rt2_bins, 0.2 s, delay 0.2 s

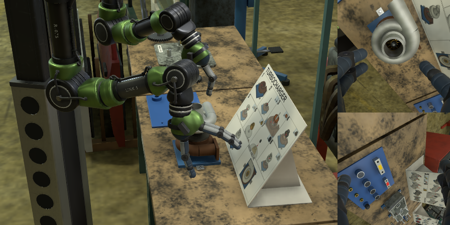R 484 -293 221, 65 -9 -76, 76 15 63, 126, tips 0 -75 146, 12 74 147, -12 74 147. L 367 54 246, 0 0 -100, 96 -30 0, 77, tips 0 47 145, 12 -46 147, -12 -46 146. Base. Camera 676 -1517 1028, -22 85 -48, 97 23 -2

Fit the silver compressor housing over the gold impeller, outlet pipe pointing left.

0 128 128 128 128 128 128 0 128 128 128 128 128 128 128 128 128 128 128 128 128 128 128 98 128 128 128 128 128 128 128 128 128 128 128 128
